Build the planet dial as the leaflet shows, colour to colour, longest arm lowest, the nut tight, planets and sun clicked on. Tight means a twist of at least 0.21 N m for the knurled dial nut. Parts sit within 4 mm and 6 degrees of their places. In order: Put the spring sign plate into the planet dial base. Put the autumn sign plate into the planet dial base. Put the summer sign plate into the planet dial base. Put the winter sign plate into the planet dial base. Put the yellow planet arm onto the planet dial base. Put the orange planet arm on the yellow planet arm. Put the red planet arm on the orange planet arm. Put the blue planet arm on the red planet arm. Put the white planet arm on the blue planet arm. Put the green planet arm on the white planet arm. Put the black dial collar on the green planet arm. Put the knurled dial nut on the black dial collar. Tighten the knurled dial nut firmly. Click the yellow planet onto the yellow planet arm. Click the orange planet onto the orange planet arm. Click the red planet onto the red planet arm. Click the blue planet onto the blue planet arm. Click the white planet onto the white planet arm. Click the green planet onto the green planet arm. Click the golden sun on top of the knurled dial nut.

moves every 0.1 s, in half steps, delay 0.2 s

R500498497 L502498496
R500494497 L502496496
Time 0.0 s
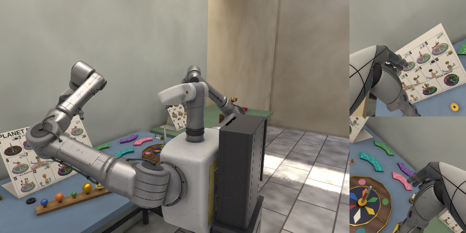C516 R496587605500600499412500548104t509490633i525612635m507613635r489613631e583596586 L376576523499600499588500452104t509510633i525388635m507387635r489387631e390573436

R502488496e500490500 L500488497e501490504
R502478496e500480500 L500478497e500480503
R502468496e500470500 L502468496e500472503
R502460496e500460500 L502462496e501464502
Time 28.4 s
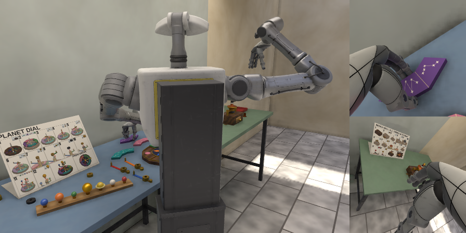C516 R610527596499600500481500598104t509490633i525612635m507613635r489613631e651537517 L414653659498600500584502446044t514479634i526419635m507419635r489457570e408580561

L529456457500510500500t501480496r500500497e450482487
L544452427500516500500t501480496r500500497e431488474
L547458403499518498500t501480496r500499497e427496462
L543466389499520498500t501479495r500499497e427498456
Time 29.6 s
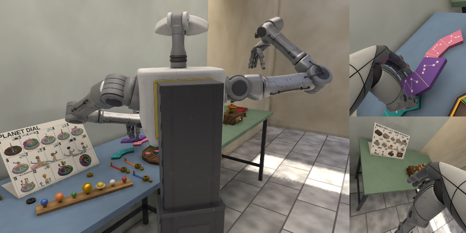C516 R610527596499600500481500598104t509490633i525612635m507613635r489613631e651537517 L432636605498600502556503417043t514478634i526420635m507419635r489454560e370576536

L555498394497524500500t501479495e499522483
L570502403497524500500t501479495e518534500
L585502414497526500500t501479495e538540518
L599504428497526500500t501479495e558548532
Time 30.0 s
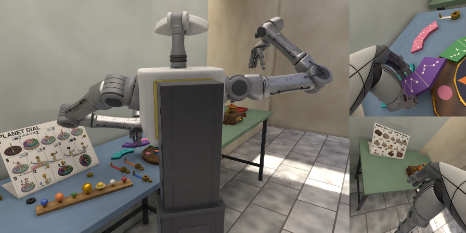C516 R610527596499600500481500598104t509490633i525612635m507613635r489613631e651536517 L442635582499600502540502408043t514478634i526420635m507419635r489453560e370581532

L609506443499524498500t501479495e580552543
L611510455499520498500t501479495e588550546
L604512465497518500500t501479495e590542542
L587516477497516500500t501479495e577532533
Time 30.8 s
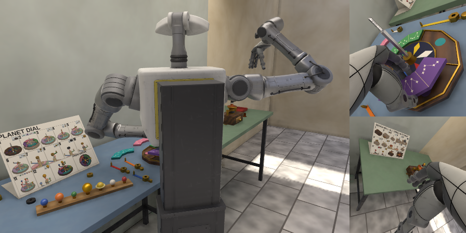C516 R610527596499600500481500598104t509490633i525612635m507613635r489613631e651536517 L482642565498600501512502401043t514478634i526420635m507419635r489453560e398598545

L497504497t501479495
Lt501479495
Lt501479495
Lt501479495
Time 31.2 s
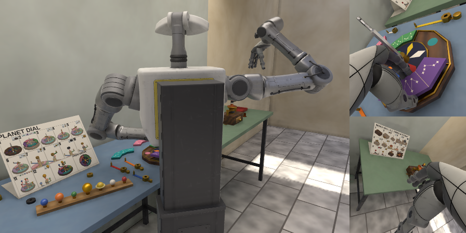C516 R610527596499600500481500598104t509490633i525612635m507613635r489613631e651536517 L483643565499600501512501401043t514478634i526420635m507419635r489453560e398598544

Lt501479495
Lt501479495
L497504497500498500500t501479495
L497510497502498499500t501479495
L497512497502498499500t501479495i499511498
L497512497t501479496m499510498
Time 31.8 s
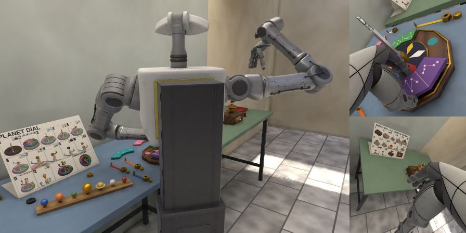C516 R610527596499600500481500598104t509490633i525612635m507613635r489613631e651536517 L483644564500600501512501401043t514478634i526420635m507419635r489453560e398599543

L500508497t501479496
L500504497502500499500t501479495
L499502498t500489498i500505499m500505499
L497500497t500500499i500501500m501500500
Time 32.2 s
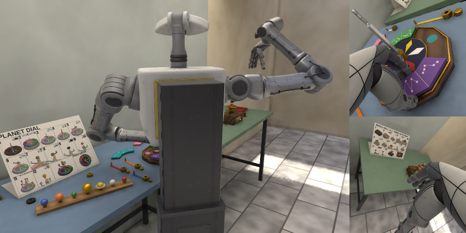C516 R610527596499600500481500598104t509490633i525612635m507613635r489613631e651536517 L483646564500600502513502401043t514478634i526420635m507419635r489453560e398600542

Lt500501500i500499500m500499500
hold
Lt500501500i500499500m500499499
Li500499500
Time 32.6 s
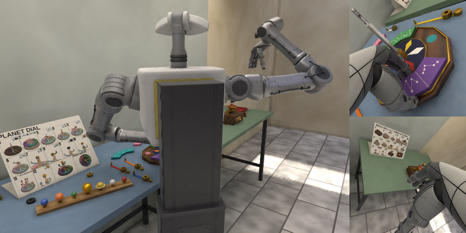C516 R610527596499600500481500598104t509490633i525612635m507613635r489613631e651536517 L483647564500600502513502401047t513481634i526418635m507418636r489453560e398600542

Lt499505500i500495500m500495500r500500501
Lt499505500i500494500m500494500r500502505
Li500496500m499496500r500501505
Lr500501506
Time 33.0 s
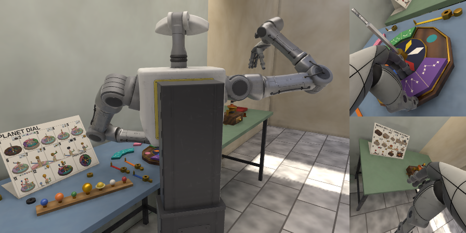C516 R610527596499600500481500598104t509490633i525612635m507613635r489613631e651536517 L483647564500600502513502401052t513483634i526415635m508415635r489453561e398600542

Lr500501505
Lr500501505
Lr500502504
hold
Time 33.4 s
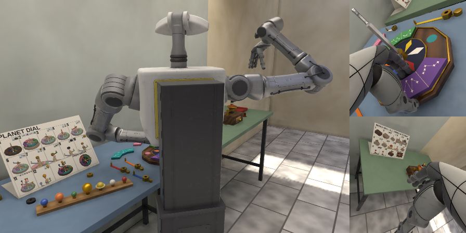C516 R610527596499600500481500598104t509490633i525612635m507613635r489613631e651536517 L483647564500600502513502401057t513486634i526413635m507412635r489455568e398600542

hold
L482474510500494500500t499503500i500496500m500497500
L462450524499490498500t499504500m500496500e472470510
L439450548499484498500e454456507
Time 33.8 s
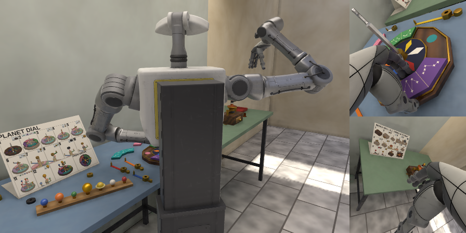C516 R610527596499600500481500598104t509490633i525612635m507613635r489613631e651536517 L482646564500600502514502401058t513486634i526413635m507412635r489457571e397599542

L421460574500476500500e445452499
L418470589502472499500e451454497
L423476595502470499500e462460501
L430482600502468499500e477466506
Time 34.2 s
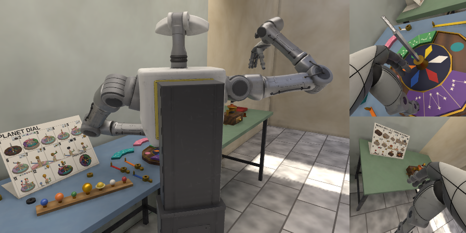C516 R610527596499600500481500598104t509490633i525612635m507613635r489613631e651536517 L468637577501600501528501404065t512490634i526409635m507408635r489457571e386589542

L435486603502468499500e491472510
L443492607502468499500e503478516
L446496610502468499500e515482524
L451496613503468500500e526484531
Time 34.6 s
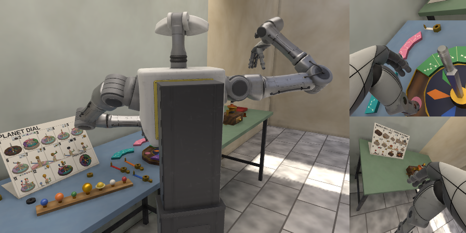C516 R610527596499600500481500598104t509490633i525612635m507613635r489613631e651536517 L452633602502600501552500415065t512490634i526409635m507408635r489457571e383583544

L455496615503470500500e535486536
L457502611504472499500e541488536
L456508604504474499500e542492535
L458514590504478499500e541494531
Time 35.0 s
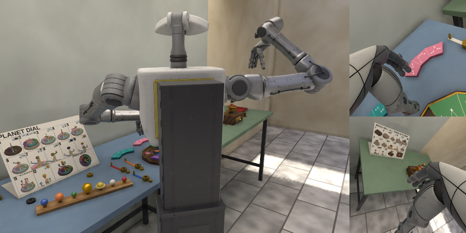C516 R610527596499600500481500598104t509490633i525612635m507613635r489613631e651536517 L442634627503600502570499428065t512490634i526409635m507408635r489457571e389580551

L461520574503484500500e539498525
L471526553e533502517
L482530531504498502500e522508508
L492520512
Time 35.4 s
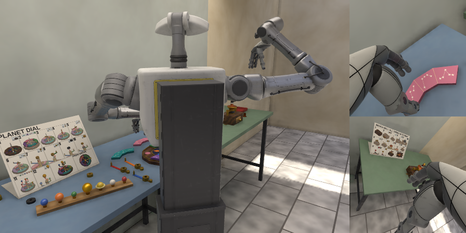C516 R610527596499600500481500598104t509490633i525612635m507613635r489613631e651536517 L435637643503600502578499437065t512490634i526409635m507408635r489457571e397579557

hold
L500502497
hold
L499504498
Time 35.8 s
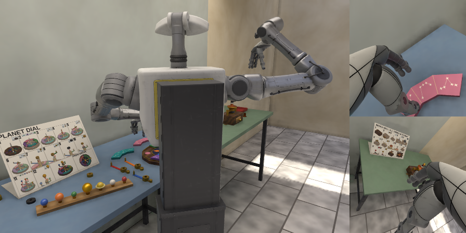C516 R610527596499600500481500598104t509490633i525612635m507613635r489613631e651537517 L433640646503600504578500438065t512490634i526409635m507408635r489457571e398579557

L497518497
L499536496
L502546496
L502542496
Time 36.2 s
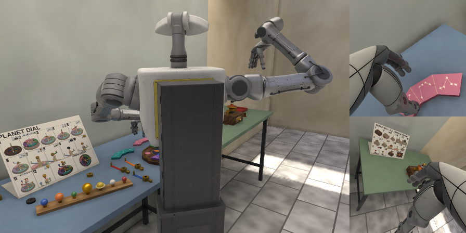C516 R610527596499600500481500598104t509490633i525612635m507613635r489613631e651536517 L433645646503600504578500438065t512490634i526409635m507408635r489457571e399582556

L499532496
L499520498t500497500i500502500m500501500
L499510498t501494500i500505500m500505500
L499504498t502490500i500509500m500508500
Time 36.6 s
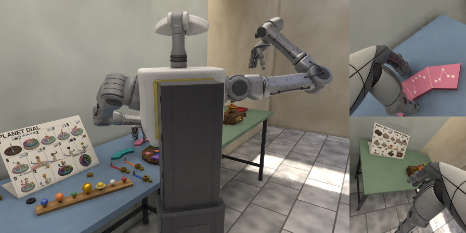C516 R610527596499600500481500598104t509490633i525612635m507613635r489613631e651536517 L434652645502600504578500437065t512490634i526409635m507408635r489457571e401585555

Lt502489500i500510500m500511500
Lt502489500i500511500m500511500
L497498497t501491500i500505500m500510500
Lt500498500i499502500m500500499
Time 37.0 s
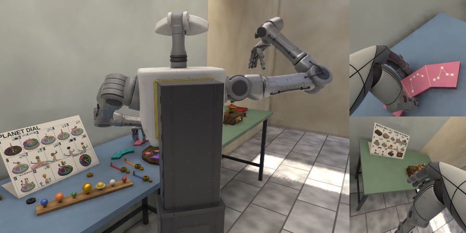C516 R610527596499600500481500598104t509490633i525612635m507613635r489613631e651536517 L434653646502600504578500437046t514480634i526418636m507418635r489457571e402586555

Lt500489498i499505499m500503499r500500497
L499492496t501480495i498509498m500506497
L499480493t501480496m500508498r500500497e494488505
L498450476500498500500t502478495i499513497m500512497r500500497e473478499
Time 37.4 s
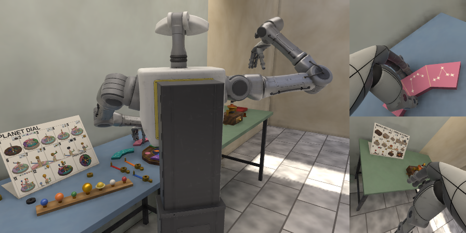C516 R610527596499600500481500598104t509490633i525612635m507613635r489613631e651536517 L434653645502600504578500438044t514479634i526419636m507419635r489457569e401586555

L496424451500494500500t501479495r500500497e457476489
L496418423500492500500t501479495r500500497e448482478
L497426406499492498500t501479495r500499497e447490471
L496442404499492498500t501478495m499510497r500499497e454496470
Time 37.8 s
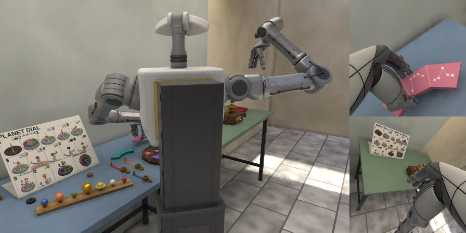C516 R610527596499600500481500598104t509490633i525612635m507613635r489613631e651536517 L433640636502600505580501440043t514479634i526420635m507420635r489457565e392582552

L497456412497494500500t501478495r500499497e464500473
L498468429497496500500t502478495e475502479
L498478444497496500500t502478495m499510498r500499498e483502486
L497486469t502478495
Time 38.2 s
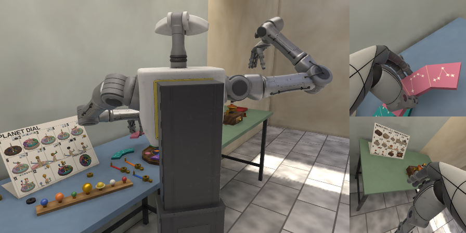C516 R610527596499600500481500598104t509490633i525612635m507613635r489613631e651536517 L433629618503600506583501444043t514479634i526420635m507420635r489455562e383581546

Lt501478495r500498499
Lt501478495
L500498497498500501500t501478495m500510497
Lt501478495
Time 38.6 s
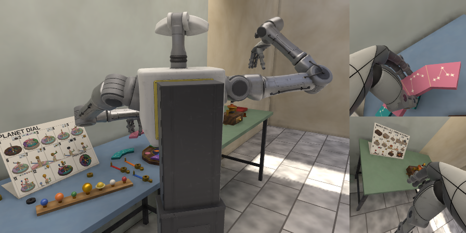C516 R610527596499600500481500598104t509490633i525612635m507613635r489613631e651536517 L433628614503600505583500445043t514479634i526420635m506420635r489454560e382581545

Lt501478495
Lt501478495
Lt501478495 B500496504
Lt501478495 B499489510
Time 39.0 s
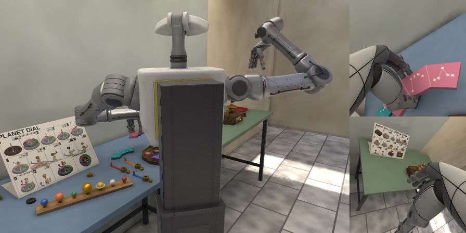C516 R610527596499600500481500598104t509490633i525612635m507613635r489613631e651537517 L433628614502600504583500445043t514479634i526420635m507420635r489453560e382581545

Lt501478495 B498481517
Lt501478495 B498473524
Lt501478495 B498465531
Lt501478495 B497458537
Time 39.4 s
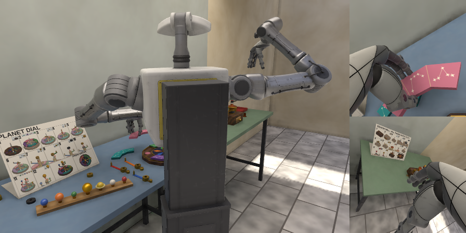C516 R611527603500600500475500597104t509490633i525612635m507613635r489613631e656537525 L433628611502600504586500450043t514479634i526420635m507420635r489453560e386581540

Lt501478495 B497453543
Lt501478495i499511498 B497447548
Lt501478495 B497443552
Lt501478495 B497439555
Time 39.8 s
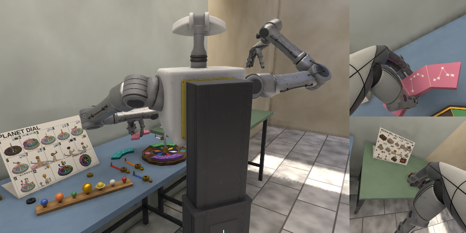C516 R613527618500600500464500593104t509490633i525612635m507613635r489613631e667537547 L436628605502600504592500460043t514479634i526420635m507420635r489453560e398581528

Lt501478495 B497437557
Lt501478495 B497435559
Lt501478495 B497434559
Lt501478495 B497434559
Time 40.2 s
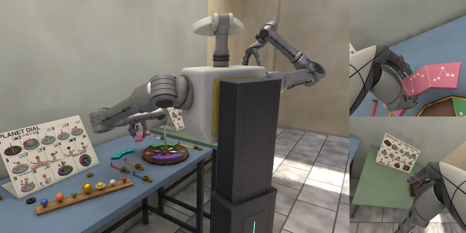C516 R614527640499600500449500586104t509490633i525612635m507613635r489613631e678536579 L441628597501600505597500476043t514479634i526420635m507420635r489453560e416581515

Lt501478495 B497436558
Lt501478495 B497439556
L497500497t501478495 B497443552
Lt501478495 B497447548
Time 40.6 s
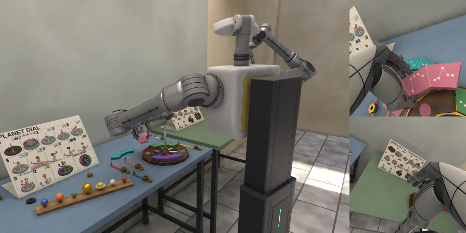C516 R609527664500600499433500574104t509490633i525612635m507613635r489613631e684536613 L448628589500600505600501495043t514479634i526420635m507420635r489453560e437581504

Lt501478495 B497452543
Lt501478495 B497458538
Lt501478495 B498465531
Lt501478495 B498473525
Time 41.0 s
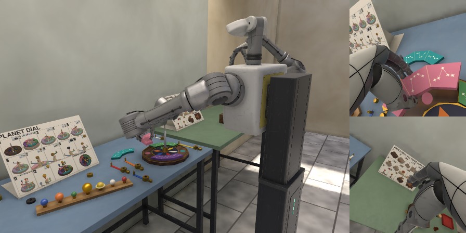C516 R604527678500600499425500566104t509490633i525612635m507613635r489613631e684536639 L452628585499600505600501506043t514479634i526420635m507420635r489453560e453581499

Lt501478495 B498481518
Lt501478495 B499488511
Lt501478495
Lt501478495
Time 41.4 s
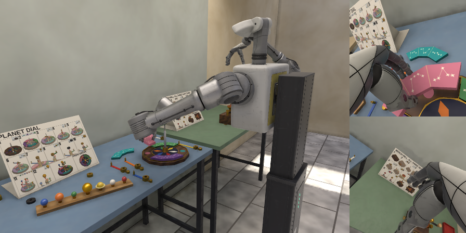C516 R601527684500600499421500562104t509490633i525612635m507613635r489613631e683536651 L454628583499600504599500512043t514479634i526420635m507420635r489453560e461581497

Lt501478495
Lt501478495
Lt501478495
Lt501478495
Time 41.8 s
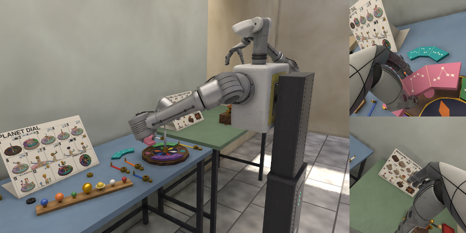C516 R601527684500600499421500562104t509490633i525612635m507613635r489613631e683536651 L454628583499600505599500512043t514479634i526420635m507420635r489453560e461582497

Lt501478495
Lt501478495
Lt501478495
Lt501478495
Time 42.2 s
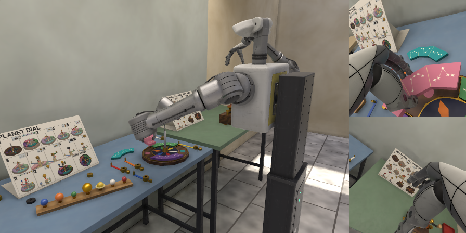C516 R601527684500600499421500562104t509490633i525612635m507613635r489613631e683537651 L454628583499600504599500512043t514479634i526420635m507420635r489453560e461581497

L500506497t501478495
L497534497t501478495
L496558498t501478495
L496564495t501478495
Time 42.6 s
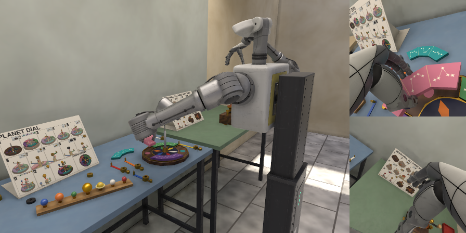C516 R601527684500600499421500562104t509490633i525612635m507613635r489613631e683537651 L454631583499600504599500512043t514479634i526420635m507420635r489453560e461583497

L496554495t501478495e510518497
L499532496t501478495
L500514497t501478495
L502504499t501478495
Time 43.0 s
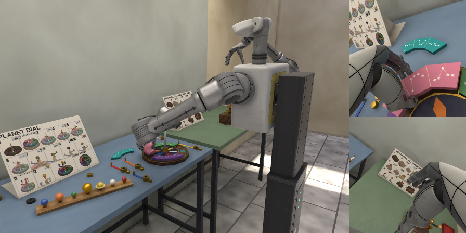C516 R601527684500600499421500562104t509490633i525612635m507613635r489613631e683536651 L453643583499600504599500512043t514479634i526420635m507420635r489453560e464587496

Lt501478495
Lt501478495
Lt501478495
Lt501478495
L500498497t501478495
L500500497t501478495
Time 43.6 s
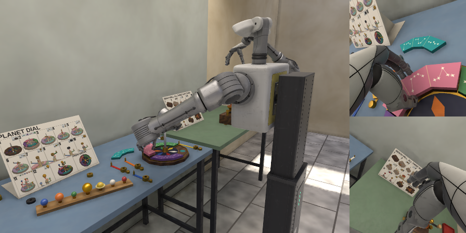C516 R601527684500600499421500562104t509490633i525612635m507613635r489613631e683536651 L453643583499600505599500512043t514479634i526420635m507420635r489453560e464588496

L499506496503498500500t501478495
L501510494504496499500t501478495
L501512494t501478495
L502510496t501478495
Lt501478495
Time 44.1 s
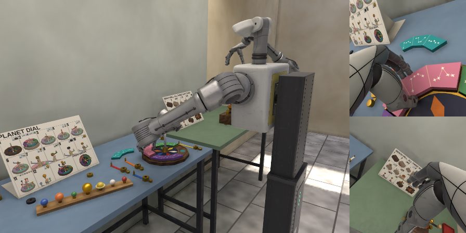C516 R601527684500600499421500562104t509490633i525612635m507613635r489613631e683536651 L453646582499600506599500514043t514479634i526420635m507420635r489453560e465589495

L500502497t501485497i499507499m500507498
Lt500497500i500502500m500502500
L500500497t500501500i500499500m500499500
hold
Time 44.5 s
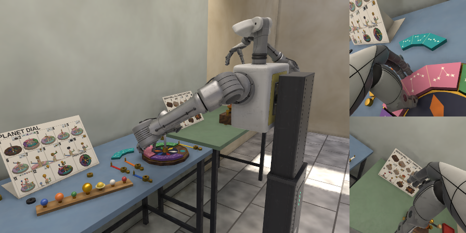C516 R601527684500600499421500562104t509490633i525612635m507613635r489613631e683536651 L453647582499600506599500514044t514479634i526420635m507420635r489453560e465590495

Lt500500499i500499500m500499500
Li500499500m500498500
Lt500503500i500496500m500495500
Lt499506500i500494500m500492500r500502504
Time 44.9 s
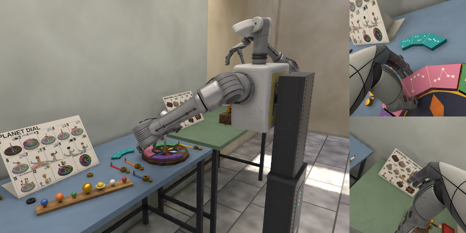C516 R601527684500600499421500562104t509490633i525612635m507613635r489613631e683536651 L453647582499600506599500514047t513481634i526418635m507419635r489453560e465590495

Lt499505501r500501506
Li499497500m500498500r500501506
Lr500501506
Lr500502505
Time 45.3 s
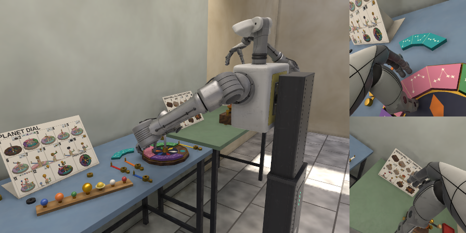C516 R601527684500600499421500562104t509490633i525612635m507613635r489613631e683536651 L453647582499600506599500514058t512487634i526413635m507411635r489455566e465590495

hold
hold
L492470499500508500500t500502500i500497500m500497501r500500501
L477442504500516500500t499503500i500496500m500496501
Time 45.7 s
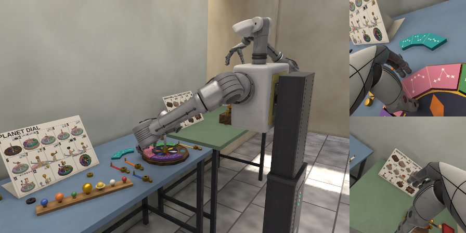C516 R601527684500600499421500562104t509490633i525612635m507613635r489613631e683536651 L453647582499600506599500514058t512487634i525413635m507412635r489457571e465590495

L445438512500528500500m500497500e466440484
L414452519500540500500e465432480
L399466522500550500500e470436476
L394478520500552500500
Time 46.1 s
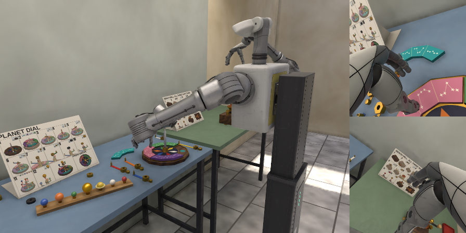C516 R601527684500600499421500562104t509490633i525612635m507613635r489613631e683536651 L442636585501600506600500494064t512489634i525409635m507409635r489457571e459579492

L398492518501550502500
L403502518501546502500
L416514518503540500500
L429522518504532502500e498492520
